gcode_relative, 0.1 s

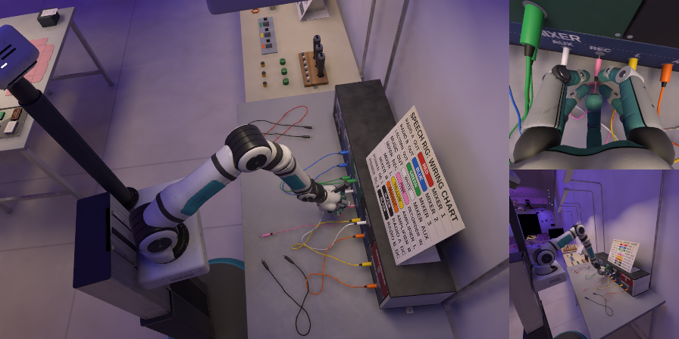R 685 104 919, 58 1 -82, -67 -57 -47, 25, tips 0 -24 147, 23 -8 147, 9 13 147, 12 -17 93, -15 -5 147. Base. Camera 360 -472 2225, 2 54 -84, 96 -23 -13

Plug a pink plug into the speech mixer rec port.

G91 G1 X-13.0 Y1.9 Z7.2 A0.0 B0.0 C0.0 S25.1
